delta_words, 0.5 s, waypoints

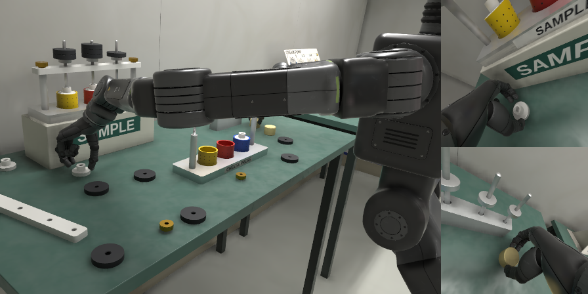R 177 388 1414, 0 100 0, -48 0 88, 37, tips 15 19 124, 24 71 125, 7 71 125, -10 43 56, -22 41 51. L -326 392 860, 0 100 0, 97 0 -24, 44, tips 15 -18 125, 24 -76 125, 6 -76 125, -10 -40 66, -21 -39 60. Base. Camera 1272, 3 35 94, 100 -9 0

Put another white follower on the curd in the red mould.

R right 1 up 7 close 15t500509498i499496499m500495499r500499500l500500500 L down 2 near 1 tipaway 0 close 6t500496500i500504500m500504500r500499500l500500500 B500500500
